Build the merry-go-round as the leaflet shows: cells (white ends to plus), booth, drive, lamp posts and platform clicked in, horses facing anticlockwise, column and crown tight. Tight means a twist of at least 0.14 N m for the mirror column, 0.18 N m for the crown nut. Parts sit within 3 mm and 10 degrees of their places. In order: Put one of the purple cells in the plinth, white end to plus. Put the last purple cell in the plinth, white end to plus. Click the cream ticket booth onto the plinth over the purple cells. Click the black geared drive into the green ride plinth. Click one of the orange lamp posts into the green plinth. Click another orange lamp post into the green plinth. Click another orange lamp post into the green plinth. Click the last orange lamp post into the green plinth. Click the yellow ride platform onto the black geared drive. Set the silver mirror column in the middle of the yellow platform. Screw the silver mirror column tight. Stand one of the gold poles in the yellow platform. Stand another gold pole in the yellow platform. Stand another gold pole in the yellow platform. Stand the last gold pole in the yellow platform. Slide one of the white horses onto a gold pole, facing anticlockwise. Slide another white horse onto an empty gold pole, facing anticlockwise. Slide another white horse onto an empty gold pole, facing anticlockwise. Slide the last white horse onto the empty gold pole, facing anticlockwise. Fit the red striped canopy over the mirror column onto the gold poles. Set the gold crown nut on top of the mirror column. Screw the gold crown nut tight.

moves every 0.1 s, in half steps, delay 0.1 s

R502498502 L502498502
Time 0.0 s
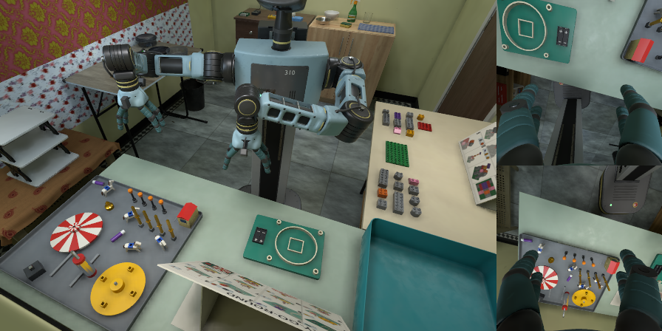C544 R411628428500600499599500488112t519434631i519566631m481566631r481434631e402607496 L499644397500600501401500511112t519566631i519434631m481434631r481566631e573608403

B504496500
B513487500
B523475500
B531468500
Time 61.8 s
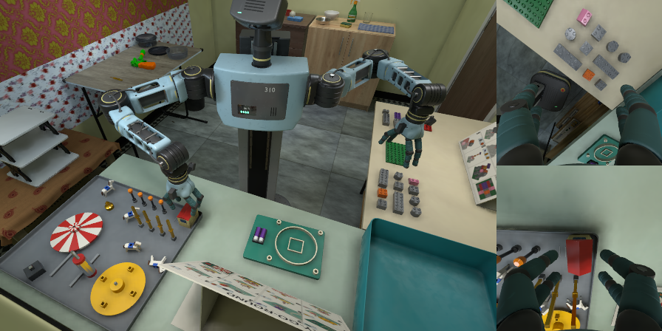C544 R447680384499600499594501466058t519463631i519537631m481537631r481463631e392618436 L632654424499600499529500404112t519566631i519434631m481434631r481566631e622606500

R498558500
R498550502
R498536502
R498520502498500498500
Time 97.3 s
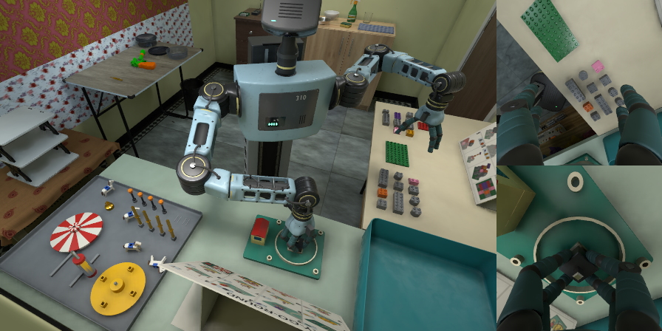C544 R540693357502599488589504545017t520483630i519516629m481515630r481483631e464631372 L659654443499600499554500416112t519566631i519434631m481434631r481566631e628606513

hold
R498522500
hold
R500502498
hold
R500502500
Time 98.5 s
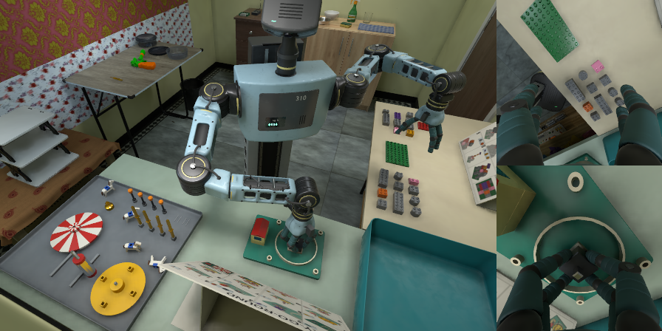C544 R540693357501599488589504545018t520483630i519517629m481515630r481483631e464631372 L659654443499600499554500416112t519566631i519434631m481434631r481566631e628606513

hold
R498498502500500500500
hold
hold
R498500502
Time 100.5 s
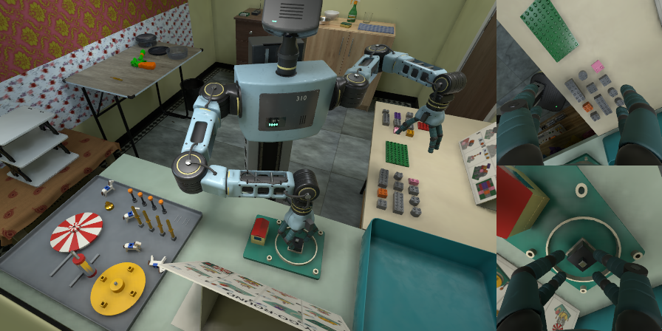C544 R537684357501599488589505545039t518472631i519527631m481528631r481472631e461628372 L659654442499600499554500416112t519566631i519434631m481434631r481566631e628606513

R387438512504502502500
R375446517
R367454522504502502500
R363460526504502502500
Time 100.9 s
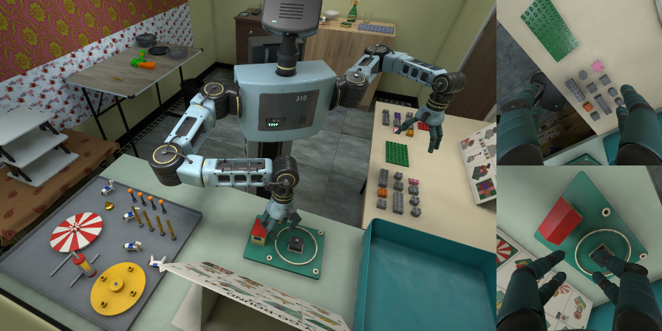C544 R521673358501599489590504544039t518472631i519527631m481528631r481472631e445623375 L659654442499600499554500416112t519566631i519434631m481434631r481566631e628606513

R361464526506502502500e382468583
R359468526506504502500
R358472528506504502500
R358478532506504502500
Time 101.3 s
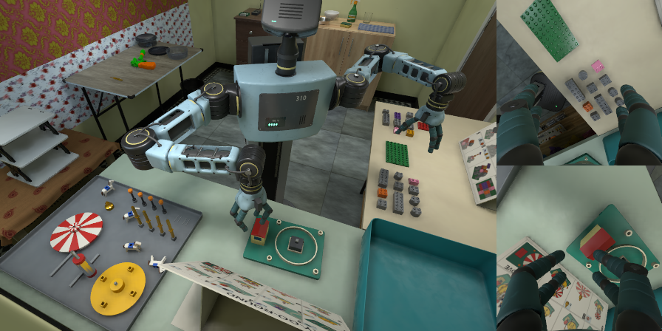C544 R500667361501600490590503543039t518472631i519527631m481528631r481472631e426618387 L659654442499600499554500416112t519566631i519434631m481434631r481566631e628606513

R356484536506502502500
R359492540506502502500
R361494544506504502500
R363494548506504502500
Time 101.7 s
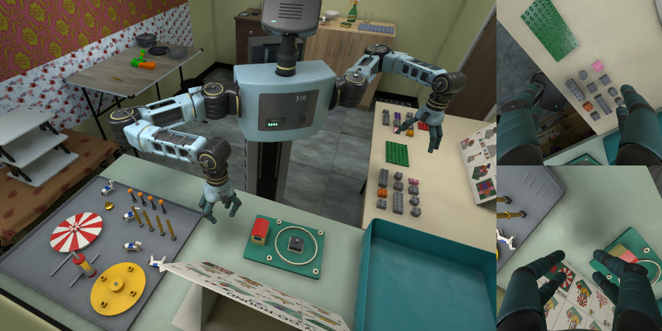C544 R474664367501600493591502542039t518472631i519527631m481528631r481472631e408613414 L659654442499600499554500416112t519566631i519434631m481434631r481566631e628606513

R367496554506504502500
R370498557506502502500e486474647
R370504559506502502500
R370512561506502502500
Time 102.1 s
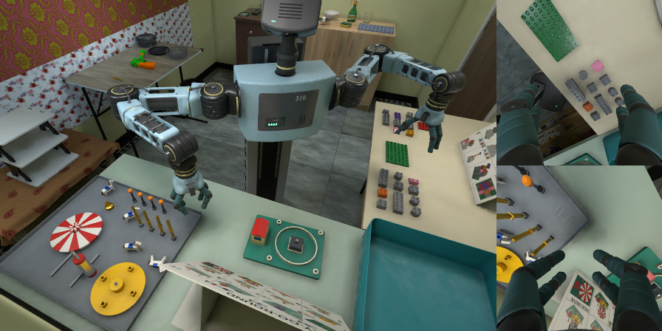C544 R455663373501600496592501540039t518472631i519527631m481528631r481472631e404609432 L659654443499600499554500416112t519566631i519434631m481434631r481566631e628606513

R374522561
R380532561504502502500
R400544553
R423554542502502502500
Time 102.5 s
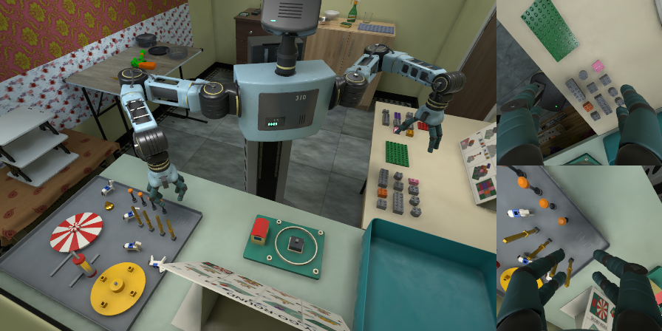C544 R435666383501600498592500539039t518472631i519527631m481528631r481472631e406605454 L658654443499600499554500416112t519566631i519434631m481434631r481566631e628605513

R454552525e510496529
R477544512
R492530503
R498518498
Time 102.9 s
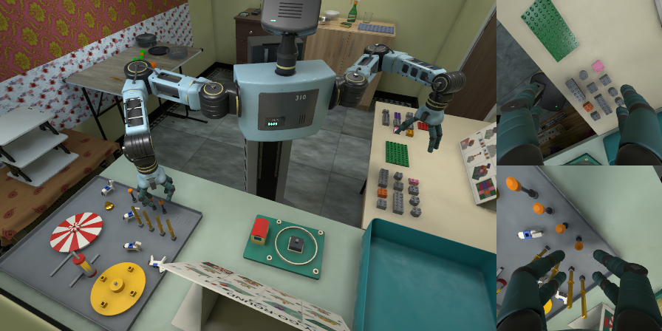C544 R425674388501600499592500539039t518472631i519527631m481528631r481472631e408604461 L658654443499600499554500416112t519566631i519434631m481434631r481566631e628605513

hold
hold
hold
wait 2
R502500500
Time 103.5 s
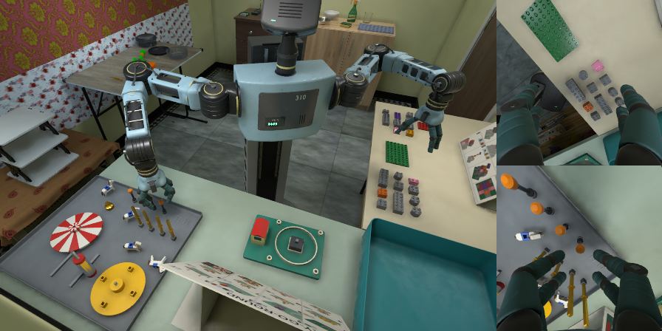C544 R425676388500600499592500539039t518472631i519527631m481528631r481472631e408604460 L658654443499600499554500416112t519566631i519434631m481434631r481566631e628605513

R502500498
hold
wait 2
R504512498t500504500i500495500m500496500r500504500
R506522496t500505500r500505500
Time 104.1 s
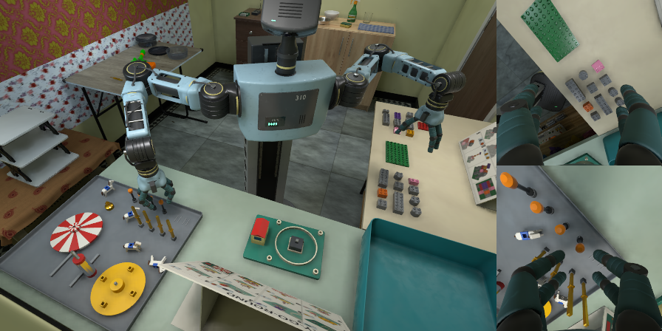C544 R425676387500600499592500539039t518472631i519527631m481528631r481472631e408604460 L658654443499600499554500416112t519566631i519434631m481434631r481566631e628605513

R506534496m500496500
R504536496t500501500m500499500r500501500
R502532500t500505499i500492498m500492499r500508499
R502524500t500501500i500499500m500498500r500502500
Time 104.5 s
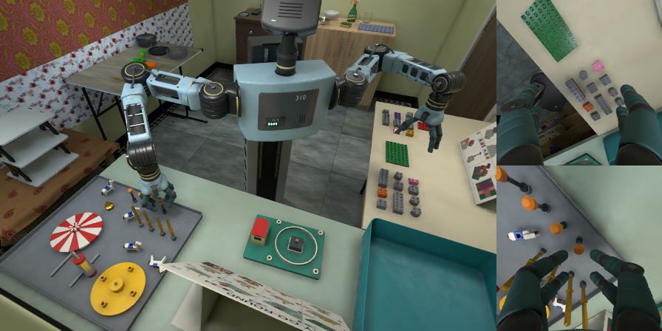C544 R426681387500600499592500539030t518477631i519523631m481524631r481476631e407604457 L658654443499600499554500416112t519566631i519434631m481434631r481566631e628605513

R502514502t500504499i500494498m500494499r500506499
Rt500499501i500503501m500501501r500498501
R500502500
hold
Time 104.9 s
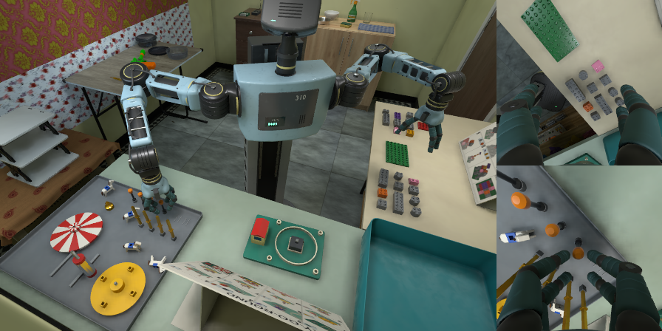C544 R426684387500600499592500539023t518480630i519519630m481520630r481481630e407604456 L658654443499600499554500416112t519566631i519434631m481434631r481566631e628605513

hold
Rt500506500i500495500m500495500r500506500
hold
Rt500506500i500494500m500495500
Rt500506500i500495500m500495500r500506500
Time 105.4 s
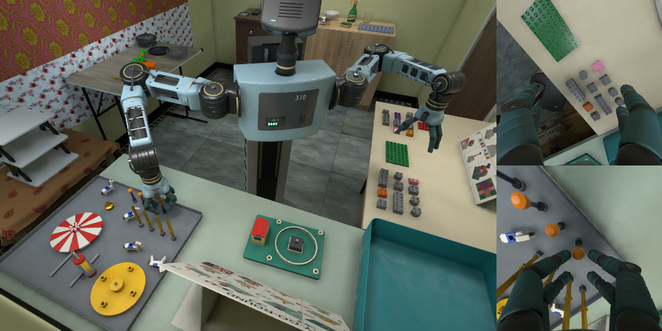C544 R426684387500600499592500539020t518482631i519519631m481518631r481482631e407604456 L658654443499600499554500416112t519566631i519434631m481434631r481566631e628605513

Rt500506500i500495500m500495500r500506500
Rt500506500i500495500m500495500r500506500
Rt500500499i500499500m500495500r500506500
Rm500495500r500506500
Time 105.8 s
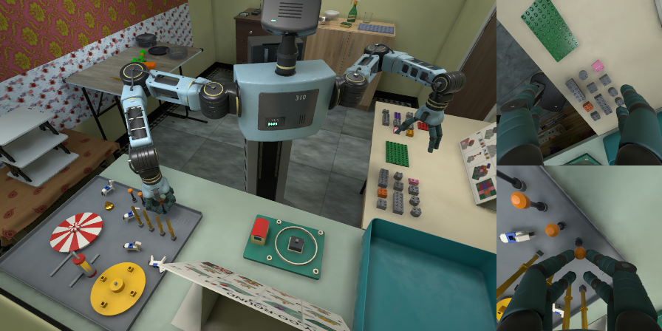C544 R426684387500600499592500539012t518487632i519516632m481513631r481488631e407604456 L658654443499600499554500416112t519566631i519434631m481434631r481566631e628605513

Ri500499499m500495500r500506500
Rm500495500
Rt500501500i500496499m500499499r500502499
Rt500504499i500492497m500495497r500506497
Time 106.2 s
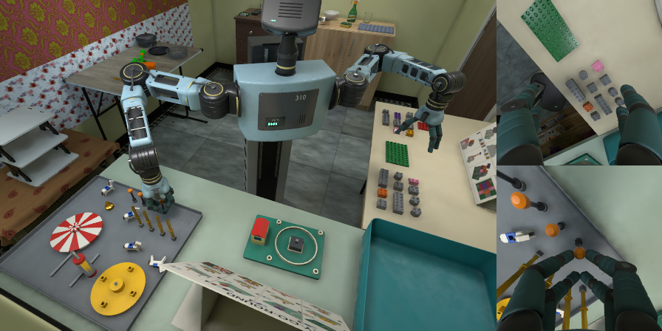C544 R426684387500600499592500539014t518486631i519516632m481508631r481494632e407604456 L658654443499600499554500416112t519566631i519434631m481434631r481566631e628605513

Ri500493498r500505497
hold
hold
hold
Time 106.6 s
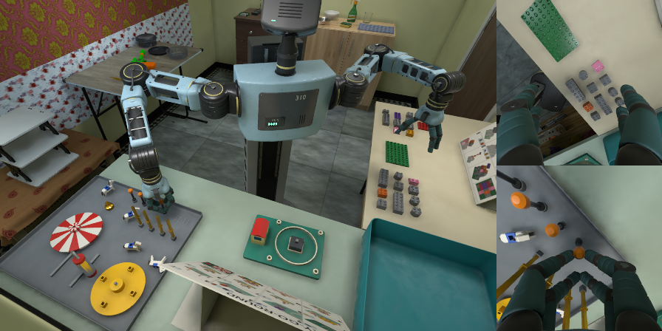C544 R426684387500600499592500539012t518486631i519514631m481508630r481495631e407604456 L658654443499600499554500416112t519566631i519434631m481434631r481566631e628605513

R500494500
R500486500
R498476500
R498468502
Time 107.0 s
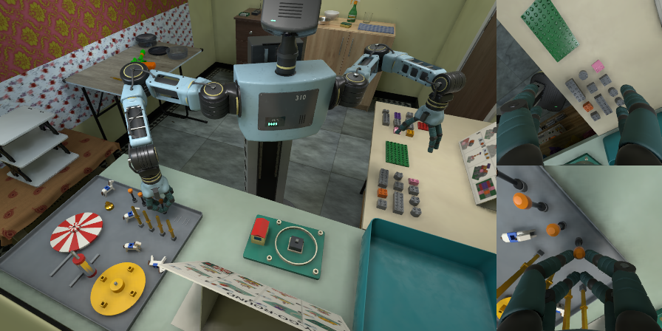C544 R426683387500600499592500539012t518487631i519514631m481507630r481495631e407604456 L658654443499600499554500416112t519566631i519434631m481434631r481566631e628605513

R500470502e505504512
R500474502
Rt500504498i500494498r500505498
R500492500
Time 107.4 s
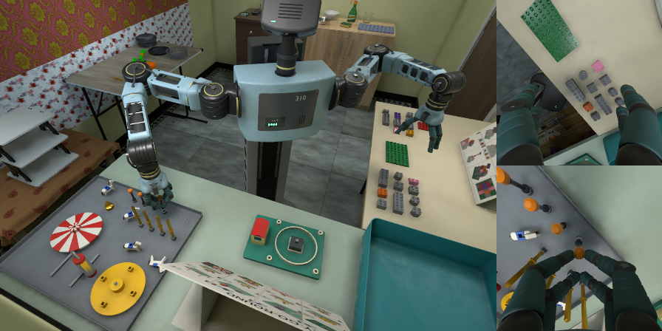C544 R426678387500600499592500539012t518487631i519514631m481507630r481495631e408604458 L659654443499600499554500416112t519566631i519434631m481434631r481566631e628606513

Rt500505498m500495498
hold
Ri500493498
Rr500506498
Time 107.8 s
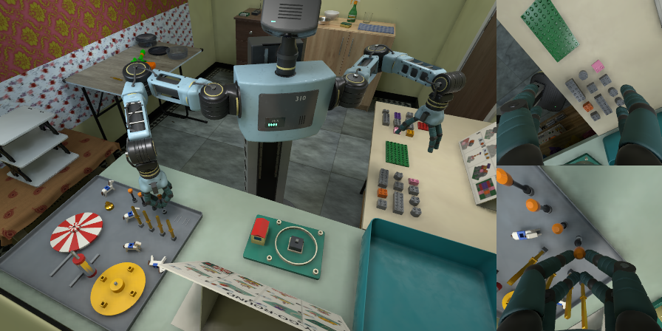C544 R426677387500600499592500539011t518487631i519514631m481507630r481495631e408604459 L658654443499600499554500416112t519566631i519434631m481434631r481566631e628606513

Rm500494498
hold
R500502498i500492497r500506497
R500506498502500498500
R500512496504500498500
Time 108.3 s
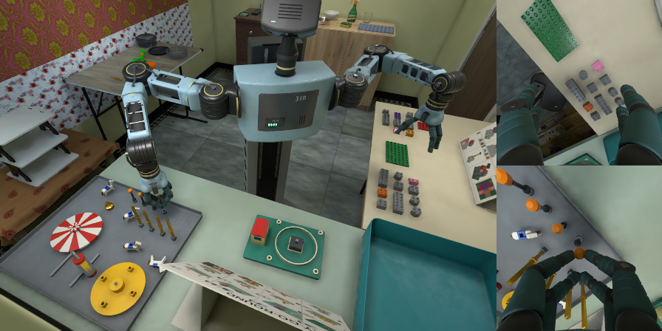C544 R426678387500600499592500539011t518487631i519514631m481507631r481495631e408604459 L658654443499600499554500416112t519566631i519434631m481434631r481566631e628606513

R500518496506500496500
R500520496506500496500i500492497m500493497
R500516496504500496500t500505498r500507497
R500510498502500496500
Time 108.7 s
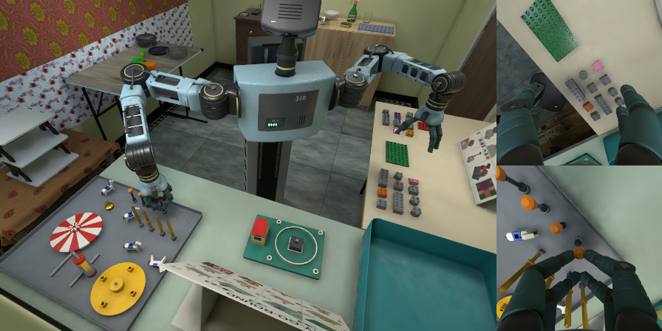C544 R425680386502600502592497539011t518487631i519514631m481507631r481495631e407605456 L658654443499600499554500416112t519566631i519434631m481434631r481566631e628606513

Ri500491497
hold
hold
hold
R500500500500500498500
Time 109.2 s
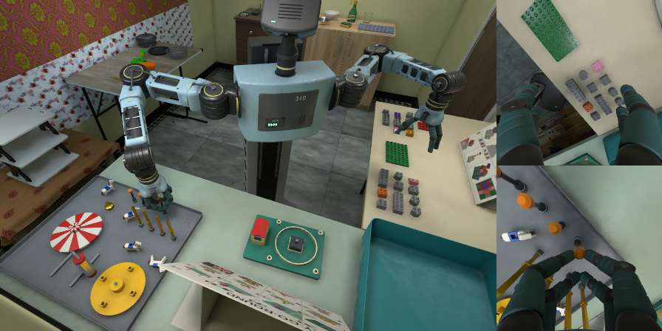C544 R426681386504600502592495539011t518487630i519514631m481507631r481495631e407605455 L658654443499600499554500416112t519566631i519434631m481434631r481566631e628606513

R498502500502500496500
R498504500
R500506500
R502508500500500498500
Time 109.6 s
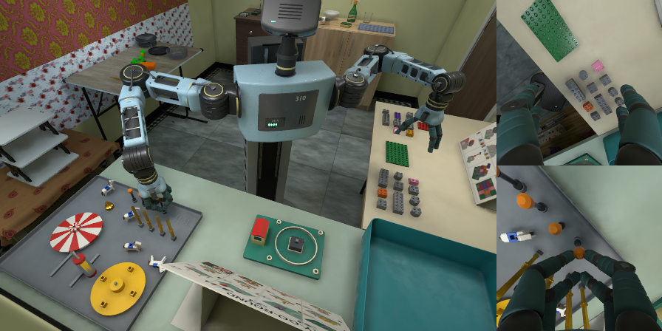C544 R425682386506600503592494539011t518487630i519514631m481507631r481495631e407605455 L658654443499600499554500416112t519566631i519434631m481434631r481566631e628606513

R502510500
R500510500
R500510500
R500510500
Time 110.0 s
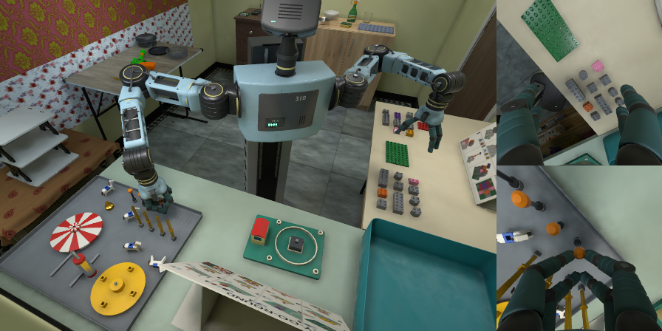C544 R425683386506600503592493539011t518487630i519514631m481507631r481495631e406605455 L658654443499600499554500416112t519566631i519434631m481434631r481566631e628606513

R500510500
hold
hold
R500500500
hold
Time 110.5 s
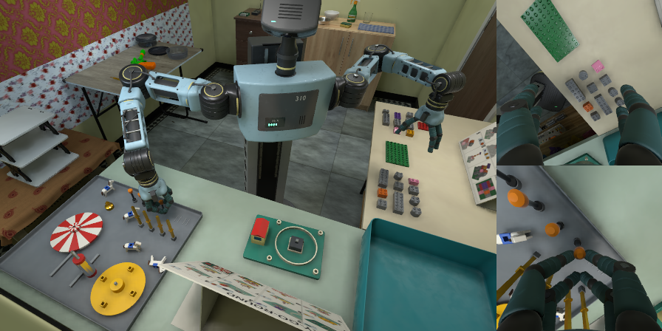C544 R426684386506600503592493539010t518487630i519514631m481507631r481495631e406605454 L658654443499600499554500416112t519566631i519434631m481434631r481566631e628606513

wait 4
Rt500503499i500494498m500495498r500505498
Rt500501500i500499500m500499500r500501500
Rt500498500i500502500m500502500r500498500
Rt500496500i500504500m500504500r500496500
Rt500493500i500506500m500509500r500491500
Rt500483500i500515499m500519500r500478500
Rt500488500i500512499m500518500
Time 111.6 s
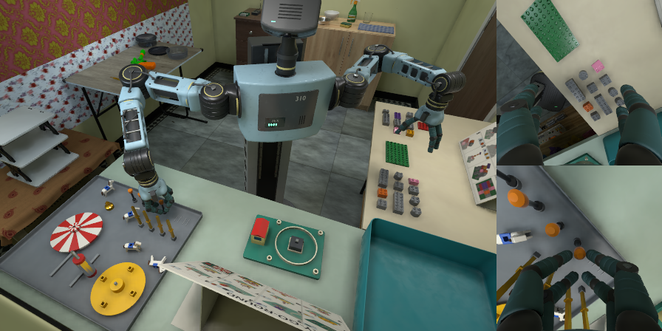C544 R425684386506600503592493539021t518482631i519519632m481513631r481489631e406605454 L658654443499600499554500416112t519566631i519434631m481434631r481566631e628606513

hold
Ri500503500
hold
hold
Rt500500501
